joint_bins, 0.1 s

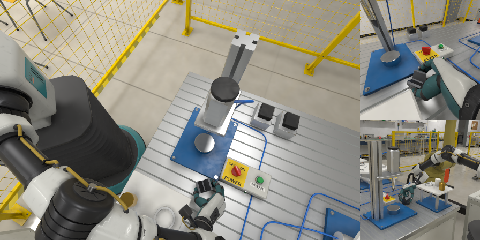R joints -58 126 55 -140 -59 -63, 499 -479 26, 3 64 -77, 100 2 5, 44, tips 15 16 124, 24 76 126, 6 74 125, -9 40 59, -21 40 53. Torso joints 270. Camera 399 -504 716, 14 40 -90, 94 -34 0

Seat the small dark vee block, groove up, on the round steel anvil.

141 125 136 116 133 135 78 128 128 128 128 128 128 128 128 128 128 128 128 128 128 127 128
